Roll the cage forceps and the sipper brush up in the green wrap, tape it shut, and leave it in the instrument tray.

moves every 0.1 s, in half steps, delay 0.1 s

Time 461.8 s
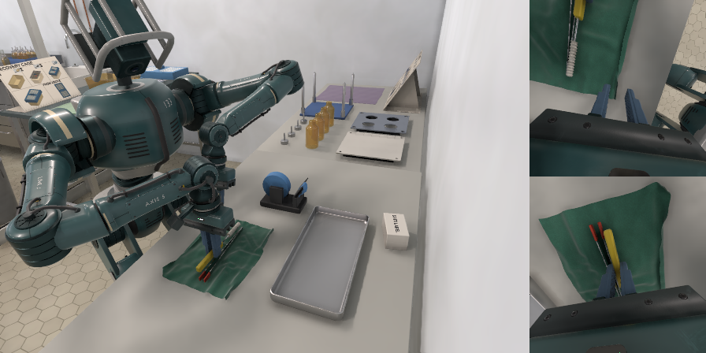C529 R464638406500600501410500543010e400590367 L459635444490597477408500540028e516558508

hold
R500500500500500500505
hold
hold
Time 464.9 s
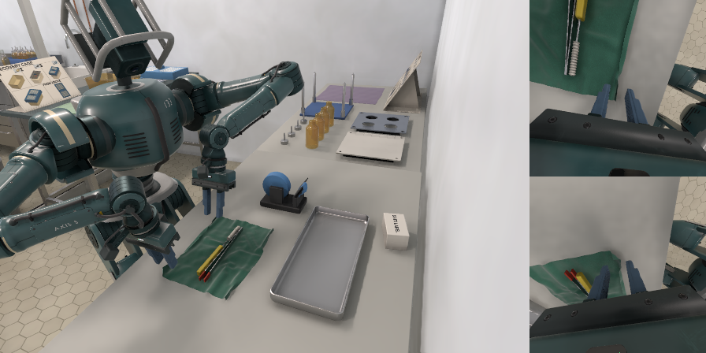C529 R439638398510597523409500541030e362591362 L459638444490597477408500540028e516560507

R500514500 L501514499
R499510501500500500503 L501510499500500500503
R499508501 L500508500
R500506500 L499506501500500500496
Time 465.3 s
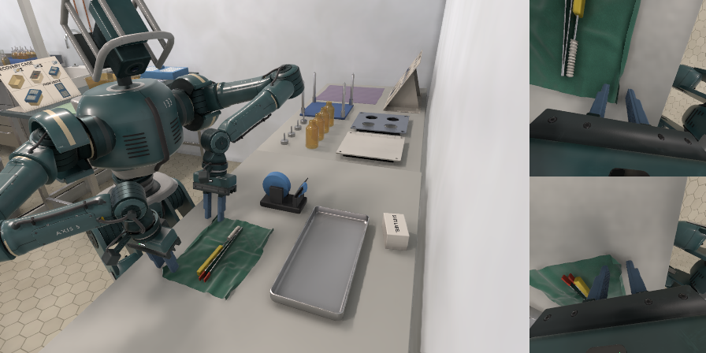C529 R438640399510597523409500541033e362592362 L459640444490597478408500540031e516562506

R501502499500500500495
hold
R500500500
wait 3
R500500500500500500496 L500500500500500500496
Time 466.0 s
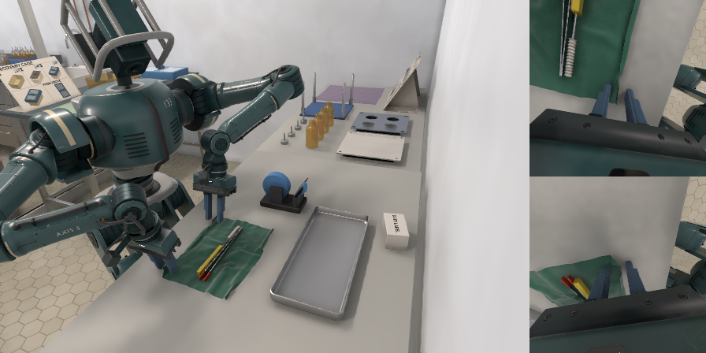C529 R438640398510597523409500541028e362592363 L459640444490597477408500540026e516562506

hold
R500500500500500500496 L500500500500500500496
R500500500500500500496
R500500500500500500496 L500500500500500500496
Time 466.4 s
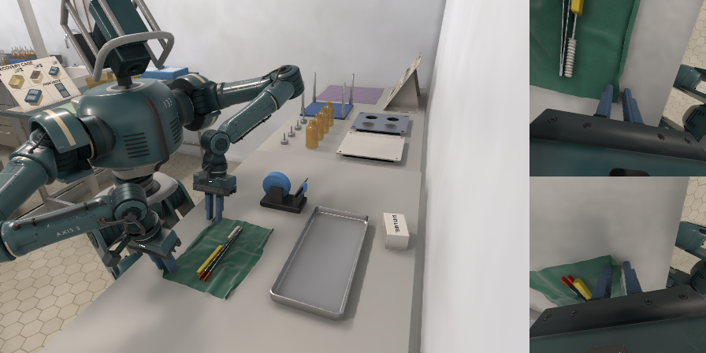C529 R438640398510597523409500541020e362592363 L459640444490597477408500540018e516562506

R500500500500500500496
R500500500500500500496 L500500500500500500496
R500500500500500500496
R500500500500500500496 L500500500500500500497
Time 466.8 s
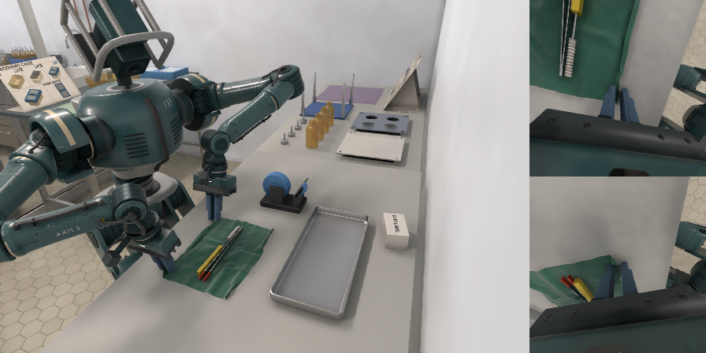C529 R438640398510597523409500541012e362592363 L459640444490597477408500540010e516562506

hold
R500500500500500500497 L500500500500500500497
hold
R500500500500500500497
